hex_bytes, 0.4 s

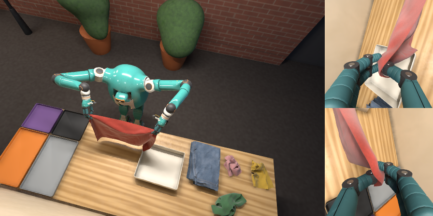R -493 1263 600, 8 74 -66, -34 -61 -72, 0, tips 0 1 142, 12 1 147, -12 4 149. L 5 1261 484, -49 70 -52, -3 58 81, 0, tips 0 5 145, 12 -3 147, -12 -2 146. Base. Camera 2483, 5 87 48, 100 -5 0

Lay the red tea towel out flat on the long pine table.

7FF804806800800800FFF800800800800800800800800800800800800800800800FFF80080080080080080080080080072F5E07EC
